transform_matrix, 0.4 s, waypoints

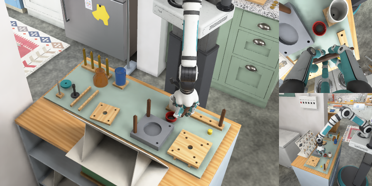R 449 394 129, -10 -2 -99, -43 90 3, 20, tips 0 -13 145, 23 -6 146, 12 21 148, -11 13 150, -25 -8 109. Base. Camera 1360 1018 1333, -50 -50 -71, -72 69 2
matrix: -0.895 -0.434 -0.103 0.449 -0.434 0.901 -0.018 0.394 0.100 0.029 -0.995 0.129; gripper: 0.020; thumb: 0.000 -0.013 0.145; index: 0.023 -0.006 0.146; middle: 0.012 0.021 0.148; ring: -0.011 0.013 0.150; little: -0.025 -0.008 0.109
base: 0.000 0.000 0.000

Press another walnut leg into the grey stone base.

matrix: -0.873 -0.487 -0.021 0.456 -0.487 0.873 0.037 0.393 0.001 0.043 -0.999 0.167; gripper: 0.005; thumb: 0.000 -0.012 0.144; index: 0.020 -0.001 0.144; middle: 0.013 0.015 0.146; ring: -0.009 0.010 0.148; little: -0.026 -0.008 0.109
